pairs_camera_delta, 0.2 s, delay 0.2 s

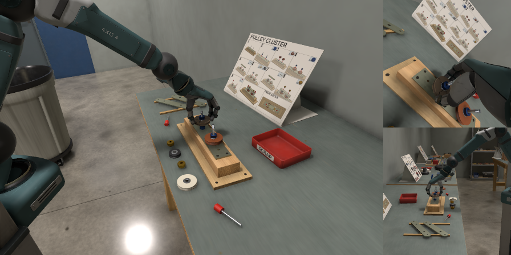R 35 -31 849, 7 86 51, 91 -27 33, 50, tips 15 15 124, 21 80 125, 4 79 125. Base. Camera 505, -7 -86 -51

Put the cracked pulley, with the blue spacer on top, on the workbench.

position x=-1 y=-10 z=-6 rotation rx=+0.2 ry=-0.2 rz=+0.0 grip=-15 thumb thumb_x=+1 thumb_y=+14 thumb_z=-2 index index_x=+0 index_y=-9 index_z=-1 middle middle_x=+0 middle_y=-6 middle_z=-1 | base forward=+0 left=+0 turn_left=+0.0
